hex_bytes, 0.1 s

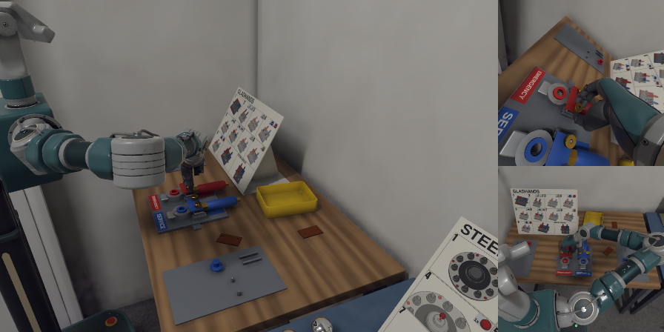R -200 587 995, 1 100 -1, -26 1 96, 18, tips 14 31 124, 24 64 125, 6 62 124, -10 43 56, -22 42 51. Base. Camera 1530, 0 46 89, 100 1 0

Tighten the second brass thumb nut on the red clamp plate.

8038048007F88005C7D688008008007F97F37FE800800800800800800800800800800800800
